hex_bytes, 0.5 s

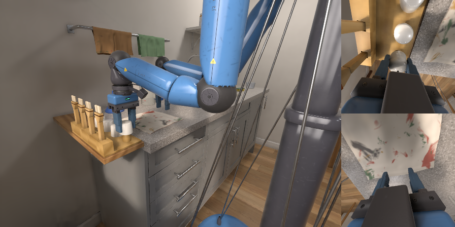R -40 233 849, 0 100 0, -75 0 67, 55. L -162 226 543, 0 100 0, 66 0 75, 46. Base. Camera 1199, 0 31 95, 100 -1 0

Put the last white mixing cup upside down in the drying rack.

8008008008008008006A37E67ED87E800800800900800800800
